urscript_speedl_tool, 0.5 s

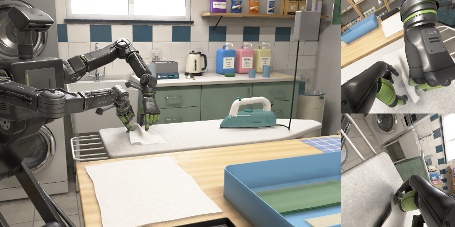R -184 445 1507, 40 90 17, -38 -1 93, 0, tips 15 40 123, 17 54 124, 7 45 63, -10 43 56, -22 42 51. L -120 438 1514, -22 98 0, -38 -9 92, 39, tips 15 -9 124, 15 -84 125, 7 -43 74, -10 -40 66, -21 -39 60. Camera 462, 0 24 97, 100 -1 0

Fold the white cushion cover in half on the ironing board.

speedl(in_tool([0.000, 0.000, 0.000, 0.00, 0.00, 0.00]), a=5) # right
rq_move(255) # right
set_thumb([0.000, 0.000, 0.000]) # right
set_index([0.000, 0.000, 0.000]) # right
set_middle([0.000, 0.000, 0.000]) # right
set_ring([0.000, 0.000, 0.000]) # right
set_little([0.000, 0.000, 0.000]) # right
speedl(in_tool([-0.004, -0.001, 0.001, 0.00, 0.00, 0.00]), a=5) # left
rq_move(151) # left
set_thumb([0.000, 0.000, 0.000]) # left
set_index([0.000, 0.000, 0.000]) # left
set_middle([0.000, 0.000, 0.000]) # left
set_ring([0.000, 0.000, 0.000]) # left
set_little([0.000, 0.000, 0.000]) # left
